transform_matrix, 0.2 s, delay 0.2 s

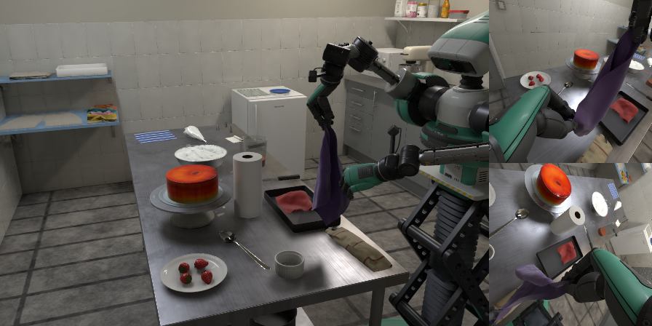R 479 -68 1255, -30 17 -94, 37 -89 -28, 0, tips 14 41 124, 23 50 126, 4 48 126, -12 47 121, -28 49 109. L 463 67 1107, -21 -67 -71, -95 32 -2, 0, tips 14 -40 125, 21 -49 125, 5 -48 126, -13 -47 122, -28 -49 109. Base. Camera 1100 1073 1594, -28 -90 -34, -95 30 -1
right matrix: 0.879 0.371 -0.299 0.479 0.431 -0.886 0.172 -0.068 -0.201 -0.280 -0.939 1.255; gripper: 0.000; thumb: 0.014 0.041 0.124; index: 0.023 0.050 0.126; middle: 0.004 0.048 0.126; ring: -0.012 0.047 0.121; little: -0.028 0.049 0.109
left matrix: -0.244 -0.946 -0.215 0.463 -0.671 0.324 -0.667 0.067 0.700 -0.018 -0.714 1.107; gripper: 0.000; thumb: 0.014 -0.040 0.125; index: 0.021 -0.049 0.125; middle: 0.005 -0.048 0.126; ring: -0.013 -0.047 0.122; little: -0.028 -0.049 0.109
base: 0.000 0.000 0.000

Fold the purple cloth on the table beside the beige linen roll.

right matrix: 0.931 0.246 -0.268 0.472 0.333 -0.874 0.353 -0.072 -0.147 -0.418 -0.896 1.237; thumb: 0.017 0.059 0.117; index: 0.020 0.038 0.121; middle: 0.004 0.042 0.123; ring: -0.012 0.047 0.122; little: -0.028 0.050 0.109
left matrix: -0.293 -0.948 -0.128 0.461 -0.794 0.315 -0.520 0.087 0.533 -0.051 -0.844 1.119; thumb: 0.017 -0.061 0.117; index: 0.020 -0.038 0.121; middle: 0.005 -0.043 0.123; little: -0.028 -0.050 0.109
